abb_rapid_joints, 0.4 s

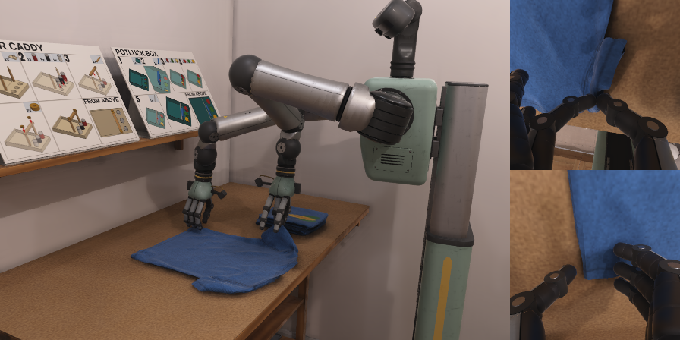R joints 87 -10 -114 37 -69 14 59, 658 16 835, 7 1 -100, 14 99 2, 41, tips 0 -30 145, 23 29 146, 0 29 147, -23 29 147. L joints 107 6 -118 121 -68 3 -77, 367 48 885, 2 14 -99, -13 -98 -14, 0, tips 0 11 144, 23 -78 145, 0 -6 144, -23 -77 145. Torso joints 735. Base. Camera -13 1366 1363, 33 -92 -22, -94 -34 4
T_ROB_R: MoveAbsJ [86.7,-10.0,-114.4,37.1,-69.2,13.8,59.3], vmax, fine, tool0;
T_ROB_R: g_MoveTo 41.3;
T_ROB_R: Set_thumb [0.0,-30.4,144.6];
T_ROB_R: Set_index [23.0,28.8,146.3];
T_ROB_R: Set_middle [0.0,28.6,146.5];
T_ROB_R: Set_ring [-23.0,28.9,146.6];
T_ROB_L: MoveAbsJ [106.7,5.7,-117.7,121.0,-67.6,3.4,-76.5], vmax, fine, tool0;
T_ROB_L: g_MoveTo 0.0;
T_ROB_L: Set_thumb [0.0,10.7,144.2];
T_ROB_L: Set_index [23.0,-78.2,145.1];
T_ROB_L: Set_middle [0.0,-6.0,143.7];
T_ROB_L: Set_ring [-23.0,-77.3,145.1];
Set_torso [734.5];
Set_base [0.0,0.0,0.0];

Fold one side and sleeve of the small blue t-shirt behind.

T_ROB_R: MoveAbsJ [85.7,-10.4,-114.9,36.0,-68.6,13.8,58.9], vmax, fine, tool0;
T_ROB_R: g_MoveTo 41.7;
T_ROB_R: Set_thumb [0.0,-30.2,144.7];
T_ROB_R: Set_index [23.0,29.0,146.3];
T_ROB_R: Set_middle [0.0,29.2,146.5];
T_ROB_R: Set_ring [-23.0,29.0,146.5];
T_ROB_L: Set_thumb [0.0,0.3,139.7];
T_ROB_L: Set_index [23.0,-77.8,145.3];
T_ROB_L: Set_middle [0.0,6.9,137.7];
T_ROB_L: Set_ring [-23.0,-77.7,145.2];
Set_base [-0.1,0.1,0.0];
